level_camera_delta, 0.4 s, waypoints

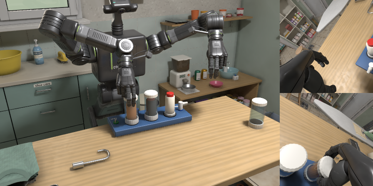R -51 442 974, -1 100 1, 8 1 -100, 49, tips 15 11 125, 23 75 125, 5 75 125, -10 41 57, -21 41 53. L 299 362 1068, 0 100 0, 10 0 99, 60, tips 15 -10 124, 23 -84 126, 6 -84 125, -10 -40 66, -21 -39 60. Camera 576, -1 39 92, 100 3 0

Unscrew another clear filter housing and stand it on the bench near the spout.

R509495489500495499486t503536492i498482496m500482494r499502498l500501499 L500500499500500500501t500501500i500500500m500500500r499500500l500500500
